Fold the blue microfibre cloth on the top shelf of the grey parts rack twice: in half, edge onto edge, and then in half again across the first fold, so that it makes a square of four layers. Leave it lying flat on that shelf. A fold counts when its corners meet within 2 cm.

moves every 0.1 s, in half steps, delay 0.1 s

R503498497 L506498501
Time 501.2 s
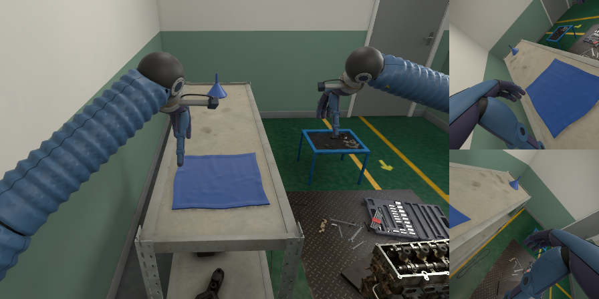C531 R582597452500600500498500600116t515473639i523611642m506611642r489611637e705584415 L474590405500600500502500400116t515527639i523389642m506389642r489388637e413585290

R499498498t500503501i500496500m500496500r500496500 L503494503t500497501i500504500m500504500r500504500
R490500503t500507502i500493500m500493500r500493500e455476508 L501496514t500494502i500507500m500507500r500507500
R476502509t500509502i500490500m500490500r500490500e447462507 L498500530t500491502i500510500m500510500r500510500
R462504513t500510501i500490500m500489500r500489500e433464510 L495502545t500490501i500511500m500511500r500511500
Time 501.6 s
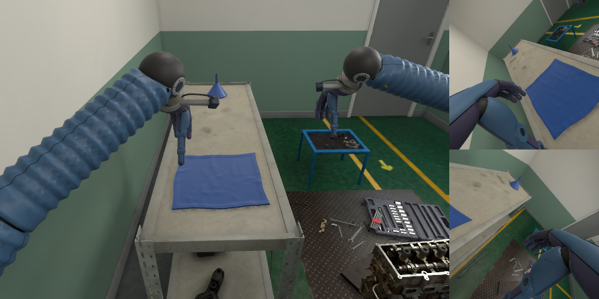C531 R581597452500600500498500600116t515476640i523607642m506607642r489608637e704583415 L474590406500600499502499400116t515524640i523393642m506393642r490392637e414582290

R450506517498498501500t500508503i500489500m500489500r500489500e417476515 L494508559498498501500t500491503i500511500m500511500r500511500
R444512519t500509501i500489500m500489500r500489500 L493514565t500491501i500511500m500511500r500511500
R443514518498498501500t500512501i500489500m500489500r500490500 L493518565500498500500t500489500i500510500m500511500r500510500
R443520515t500513500i500489500m500489500r500489500 L492524563t500488500i500511500m500511500r500511500
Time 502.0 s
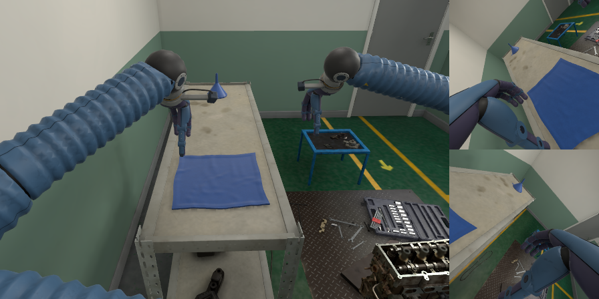C531 R569599456500600498497502600087t515490643i523591642m506592642r490592637e695578416 L472593420500600497503497400086t515510643i523409642m506408642r490408637e418566292

R444520517498500501500t500505499i500489500m500489500r500489500 L493526562500498500500t500495499i500511500m500511500r500511500
R444522517t500503500i500489500m500489500r500489500 L495528561t500496500i500511500m500511500r500511500
R445526518498498501500t500503498i500490500m500489500r500489500 L495530561t500496498i500511500m500511500r500511500
R447528517t500506499i500495500m500495500r500495500 L495532561500500500500t500493499i500505500m500505500r500505500
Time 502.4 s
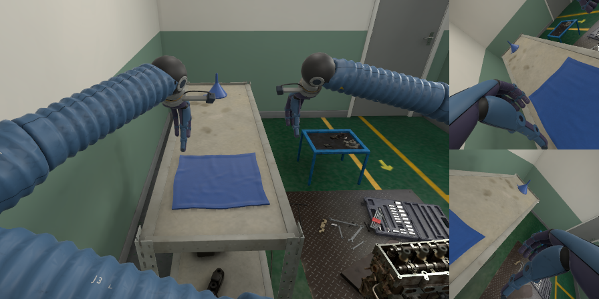C531 R556604461500600497496503600066t515496643i523577642m506577642r490578637e683579419 L471600434500600496504496400066t515504643i523423642m506423642r490422637e422555300

R446530515t500506500i500495500m500495500r500495500 L494534559t500494501i500505500m500505500r500505500
R446530515500500500500t500507501 L495536558500498500500t500493501
R447532517498500501500t500510501e406522504 L494540556t500490501
R448532516498498501500t500503501i500498500m500499500 L494540556500498500500t500497501i500502500
